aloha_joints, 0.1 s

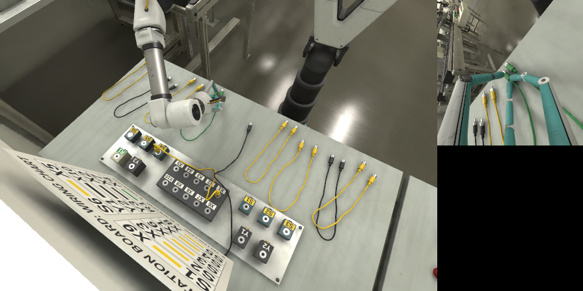R joints 79 54 -113 87 -73 104 -155, 276 -324 16, -78 -10 -62, 61 8 -79, 13, tips 0 -22 199, 6 3 199, -11 4 199. Torso joints 404. Base. Camera 772 -46 688, -40 -22 -89, -45 89 -2
[1.383, 0.950, -1.971, 1.523, -1.281, 1.822, -2.706, 0.08, 0.000, -0.022, 0.199, 0.006, 0.003, 0.199, -0.011, 0.004, 0.199, 0.404, 0.000, 0.000, 0.000]

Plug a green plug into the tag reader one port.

[1.383, 0.951, -1.971, 1.523, -1.281, 1.823, -2.706, 0.00, 0.000, -0.022, 0.199, -0.003, 0.003, 0.196, -0.005, 0.003, 0.198, 0.404, 0.000, 0.000, 0.000]
